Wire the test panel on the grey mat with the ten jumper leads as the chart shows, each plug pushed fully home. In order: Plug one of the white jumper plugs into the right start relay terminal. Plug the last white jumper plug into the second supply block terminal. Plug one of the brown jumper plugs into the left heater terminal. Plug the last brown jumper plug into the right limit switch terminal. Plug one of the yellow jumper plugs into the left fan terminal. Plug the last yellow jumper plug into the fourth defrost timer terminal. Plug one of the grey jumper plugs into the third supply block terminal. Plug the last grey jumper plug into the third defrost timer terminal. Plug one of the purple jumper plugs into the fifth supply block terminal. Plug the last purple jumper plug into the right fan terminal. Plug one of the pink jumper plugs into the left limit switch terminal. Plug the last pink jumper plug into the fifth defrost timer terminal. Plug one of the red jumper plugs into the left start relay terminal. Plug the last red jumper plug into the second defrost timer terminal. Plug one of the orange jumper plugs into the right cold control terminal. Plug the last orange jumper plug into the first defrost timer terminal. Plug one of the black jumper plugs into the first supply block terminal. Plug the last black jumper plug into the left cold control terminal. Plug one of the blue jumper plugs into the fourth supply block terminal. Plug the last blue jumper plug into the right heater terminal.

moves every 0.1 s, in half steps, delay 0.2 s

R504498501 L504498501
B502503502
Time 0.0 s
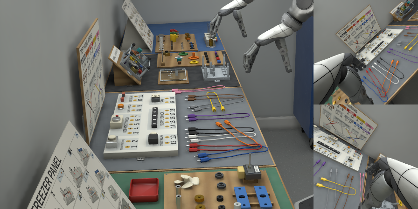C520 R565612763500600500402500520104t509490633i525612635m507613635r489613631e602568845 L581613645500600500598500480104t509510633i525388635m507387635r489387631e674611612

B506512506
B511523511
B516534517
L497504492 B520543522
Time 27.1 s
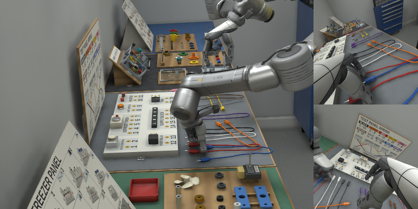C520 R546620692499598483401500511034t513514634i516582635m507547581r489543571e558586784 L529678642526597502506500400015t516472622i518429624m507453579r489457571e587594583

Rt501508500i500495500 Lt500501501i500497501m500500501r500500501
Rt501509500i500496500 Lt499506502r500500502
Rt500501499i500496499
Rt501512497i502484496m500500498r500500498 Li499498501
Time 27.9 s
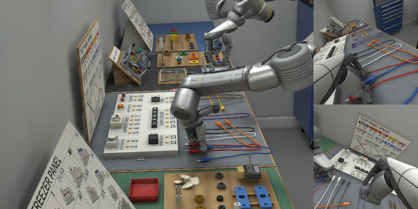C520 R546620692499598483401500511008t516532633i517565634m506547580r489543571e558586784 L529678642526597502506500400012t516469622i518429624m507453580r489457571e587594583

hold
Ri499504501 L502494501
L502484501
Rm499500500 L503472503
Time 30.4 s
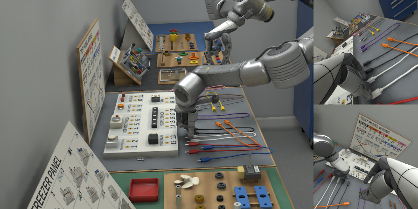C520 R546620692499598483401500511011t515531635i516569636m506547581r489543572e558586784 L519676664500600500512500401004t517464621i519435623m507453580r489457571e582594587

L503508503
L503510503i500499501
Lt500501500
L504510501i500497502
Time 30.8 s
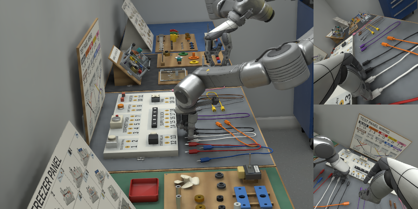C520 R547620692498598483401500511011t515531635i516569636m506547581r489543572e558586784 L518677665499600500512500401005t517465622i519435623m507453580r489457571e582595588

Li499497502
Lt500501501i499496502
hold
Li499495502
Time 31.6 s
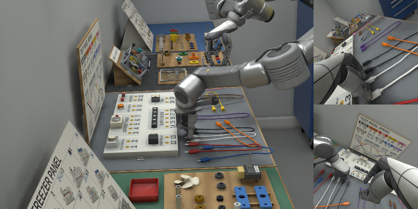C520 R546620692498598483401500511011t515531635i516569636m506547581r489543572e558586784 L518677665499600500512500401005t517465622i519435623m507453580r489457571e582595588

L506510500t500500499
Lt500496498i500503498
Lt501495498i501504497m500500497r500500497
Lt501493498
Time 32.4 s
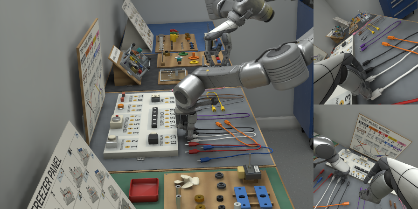C520 R546620692498598483401500511011t515531635i516569636m506547581r489543572e558586784 L518678665499600500512500401000t518461622i519439623m507453576r489457568e582595588

Lt501490496i501508496m500500497r500499497
hold
Lt501490496i502509496m500500497r500499498
R502498501 L506508500t501488495i502510495r500499498
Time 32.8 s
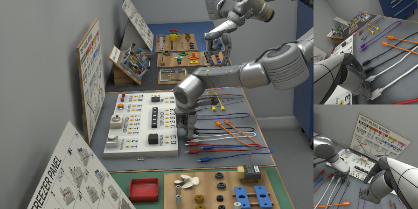C520 R546620692498598483401500511011t515531635i516569636m506547581r489543572e558586784 L518678665499600500512500401000t518461622i519439623m507453572r489456564e582596588

R500490500499500504500e497484503 L506502500t501487495i502511494m500499499r500499499
R498484499496500505500e496472505 L506494500t501487495i502512494r500499500
R495486496493500508500e497474507 L504480500499498497500t501486495r500500501
R493490491491500512500e499486504 L502468501500494494500t502485494i503513493m500500501
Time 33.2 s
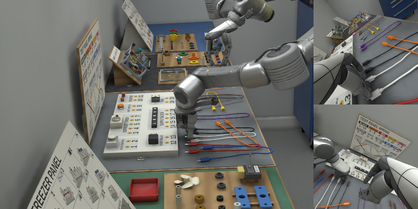C520 R546619692497598482401499511011t515531635i516569636m506547581r489543572e558584784 L518677665500600500512500401000t518461622i519439623m507453570r489455562e582595588

R491500486487500517500e502506507 L501462503504488484500t502485494i503514493
R486510482482500519500 L497460501506480472500t502484493i503515492
R482518480479500520500 L496458499507474464500t501484493i501516491
R480524479478502524500 L496454499511472459500t502484492i499516490m500500499r500499499
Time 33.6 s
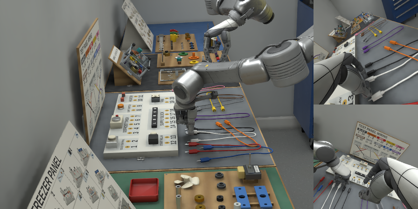C520 R544617689489596476401492512011t515531635i516569636m506547581r489543572e557581785 L519672665506600501517500401000t518459622i521439624m507452571r489455563e582592587

R480526479478502524500 L497452497514470458500t502482492
R483528478476502523500e519564505 L498452495515468461500t503481491i496516490m500500498r500499499
R484528479476504523500e522568500 L498454493519470462500t503481491r500500499
R484530481476506523500e521560495 L500454494521470461500t503481491m500499499
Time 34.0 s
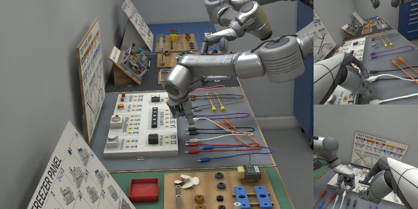C520 R538622684474589462403478515011t515531635i516569636m506547581r489543572e559590785 L519663664533594513537500407000t518460622i521439623m507452570r489454562e580590588

R484530481475506520500 L503454493523470462500t503479490i503519489m500499499r500500499
R486528482476506517500 L503456493524470464500t503479490
R489524485482506514500 L507458492526470467500t503479490e517504483
R490520488484504513500 L510462495527472470500
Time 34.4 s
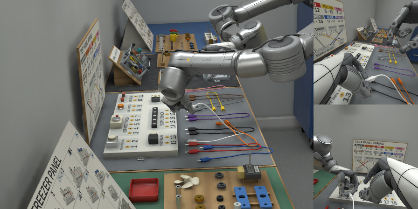C520 R533628678459576449409467523011t515531635i516569636m506547581r489543572e564603784 L519652664551577537558500418000t518460623i520439623m507451568r489454561e581590586

R491516490488504510500 L515474501524476477500
R492514493492502505500 L517488506519482484500
R497508497 L512496507511490489500t504481491i503517490
R500500500 Lt503483492i502515491
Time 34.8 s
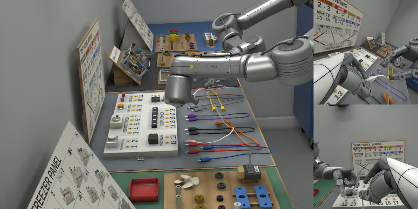C520 R530632674451565442413462531011t515531635i516569636m506547581r489543572e567611782 L521644663556556561574500432000t518460623i520439623m507451568r489454560e587591581

Lt503489495i502509495m500500499r500499499
L502498501t502491496i500508496
Lt503491496
Lt503490496
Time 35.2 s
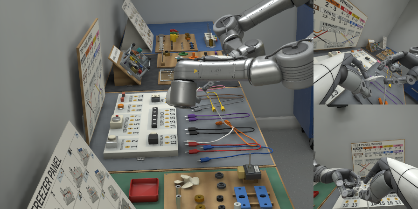C520 R529633674450564441413461531011t515531635i516569636m506547581r489543572e567612782 L522643664556551566577500436000t518460622i523439623m507451568r489453560e588592580

hold
hold
hold
hold
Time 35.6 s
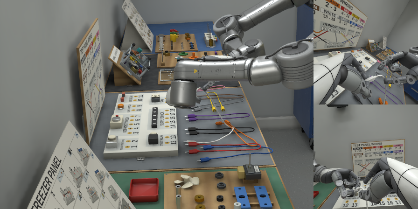C520 R529633674450564441413461531011t515531635i516569636m506547581r489543572e567612782 L522643664556551566577500436000t518460623i519439623m507451567r489453560e589592580

R493504491501500496500
R484512479505500491500e492490477
R483518476e492490476
R484520481
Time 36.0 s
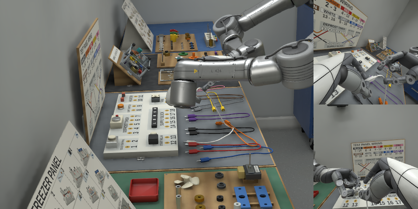C520 R529634673451565441413462531011t515531635i516569636m506547581r489543572e567612781 L522643664556551566577500436000t518460623i519439623m507451567r489453560e589592580

R488518487
R494510493
R499504497
R502500501
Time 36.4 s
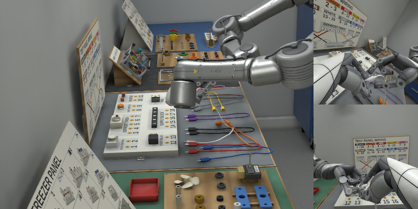C520 R525638668453567443412464530011t515531635i516569636m506547581r489543572e567611776 L522643664556551566577500436000t518460623i519439623m507451567r489453560e588592580

hold
hold
Rt500504500i500497500
Rt501507500i500494500
Ri501494500
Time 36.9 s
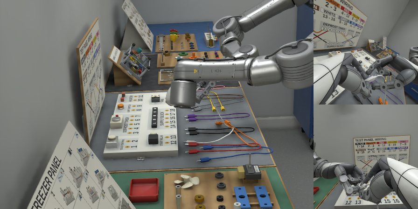C520 R524639667453567443412464530011t515531635i516569636m506547581r489543572e567612776 L522643664556551566577500436000t518460623i519439623m507451567r489453560e588592580

Rt501506500i501493500
Rt500501499i501493499
Ri501492499
Rt501509497i501491497
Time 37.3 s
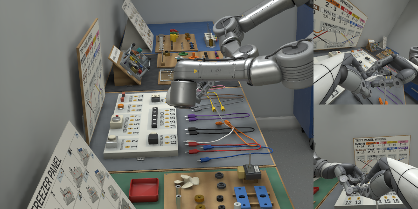C520 R524639667453567443412464530002t516537635i517564637m506547581r489543572e567612776 L522643664556551566577500436000t518460623i519439623m507451567r489453560e588592580

Rt503524492i504479491m500500497r500500497
Rt505536484i507467483 Lt503488495i502510495m500500501r500501501
Rt505539481i507463479m501500496r500500497 Lt503490496i501508497
Rt505537482m501500497r500500497 Lt503490496
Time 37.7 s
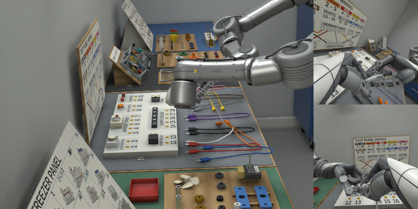C520 R524639667453567443412464530000t517539634i519561636m506547579r489543570e567612776 L522643664556551566577500436000t518460623i519439623m507451567r489453560e589592580

Rt505537481m500500497r500500497 Lt503490495
Rt505537481m500500497r500500497 Lt503490496
Rt505537481m500500497r500501497
Rt505537482m500500497r500501497
